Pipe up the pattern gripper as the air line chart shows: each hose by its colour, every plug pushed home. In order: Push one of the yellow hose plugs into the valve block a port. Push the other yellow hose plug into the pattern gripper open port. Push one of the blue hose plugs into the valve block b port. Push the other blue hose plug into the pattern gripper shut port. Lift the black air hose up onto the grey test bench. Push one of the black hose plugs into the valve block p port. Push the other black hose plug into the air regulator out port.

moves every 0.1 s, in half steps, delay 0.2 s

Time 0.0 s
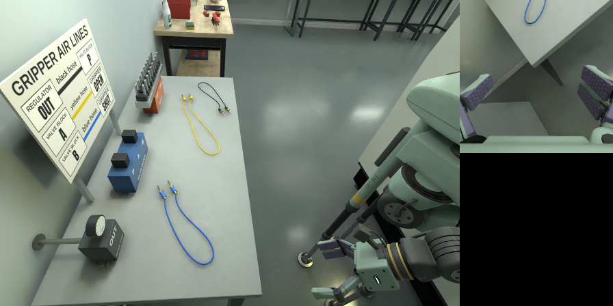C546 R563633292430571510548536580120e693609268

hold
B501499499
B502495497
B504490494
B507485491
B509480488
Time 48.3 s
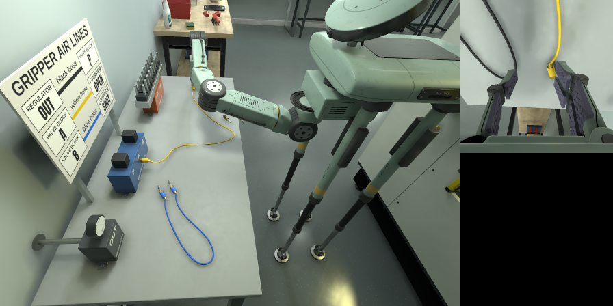C546 R471651535496597524401500486058e494611435

R464506509
R477506505
hold
R500500500
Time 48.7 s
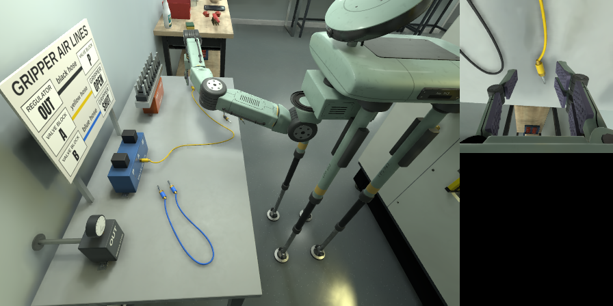C546 R463651536497597524401500485058e495612439

hold
hold
hold
hold
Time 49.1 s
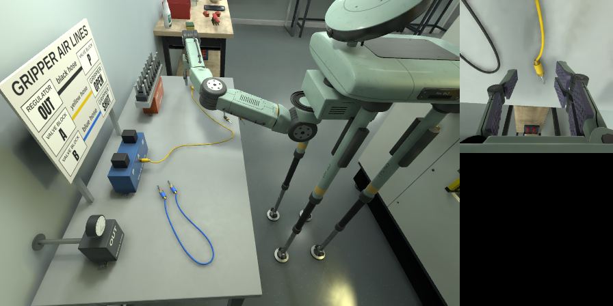C546 R462652537496597524401500485058e495613439

R500500502
hold
hold
hold
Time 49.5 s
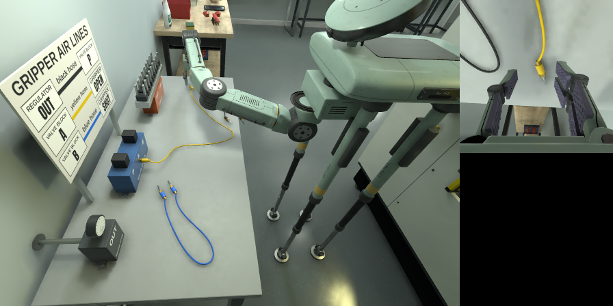C546 R462652537496597524401500485058e495613439

hold
hold
hold
hold
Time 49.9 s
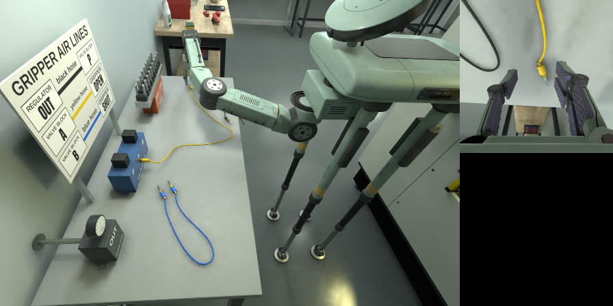C546 R462652537496597524401500485058e495613440

hold
hold
hold
hold
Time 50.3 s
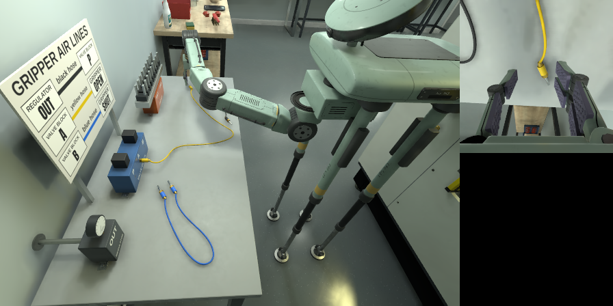C546 R462652537496597524401500485058e495613440

hold
hold
hold
R500500500500496500486
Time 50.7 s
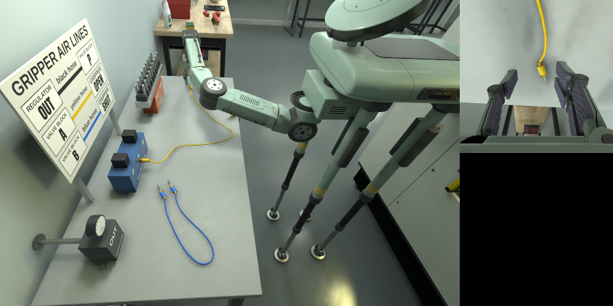C546 R462652537496597524401500485058e495613440

R497506504500486500500
R495512507500476500500
R494516511500470500500e503494507
R492516511500470500500
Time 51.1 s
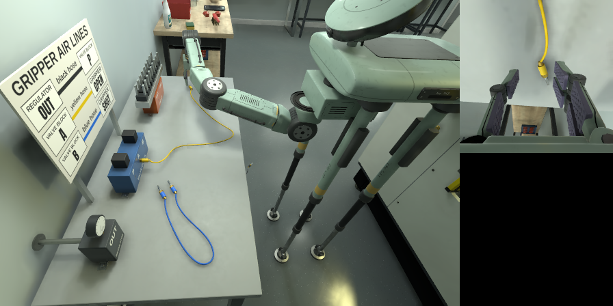C546 R462652537495597524402500480050e495613440

R493518509500472500500
R495522509500476500500
R495526509500486500500
R495526507
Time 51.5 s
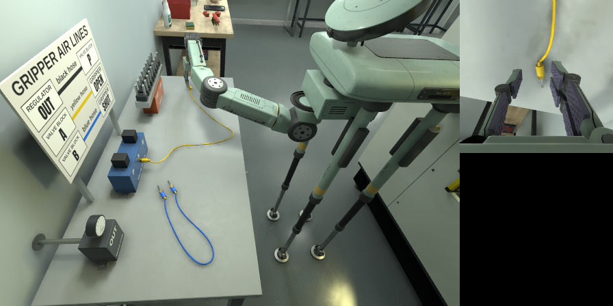C546 R460656539490597522409500459044e495612442

R497526504
R499522504
R497514504
R498508502
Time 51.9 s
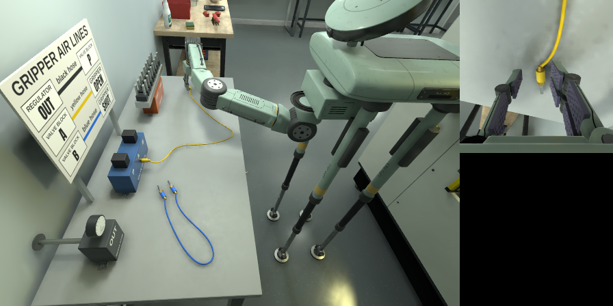C546 R459661541489597521412500453044e495615443

hold
hold
hold
R500500502
